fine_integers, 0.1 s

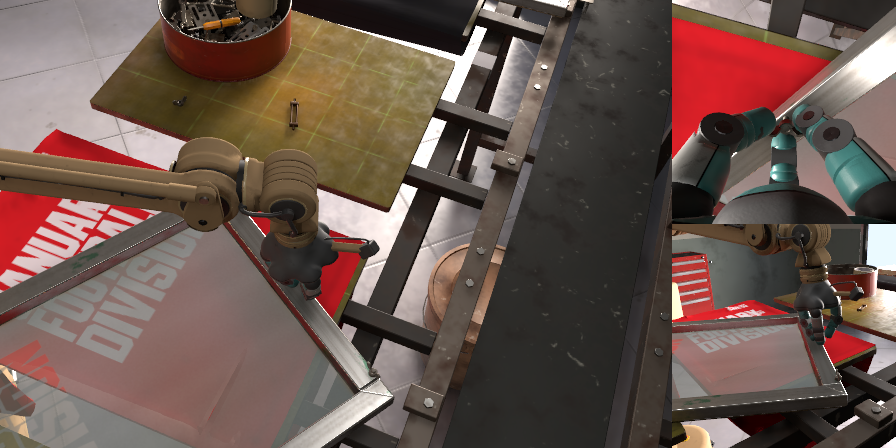R 777 -324 56, 10 -4 -99, -87 -49 -7, 17, tips 0 -19 119, 17 10 123, -16 9 123. Camera 542 -850 1001, 27 52 -81, 92 -39 6
77677,-32383,5600,-26877,15852,-1697,1689,0,-1896,11932,1677,968,12310,-1577,910,12261

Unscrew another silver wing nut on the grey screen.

77703,-32367,5584,-27299,15291,-1647,0,0,-1446,11654,775,475,11746,-823,445,11751
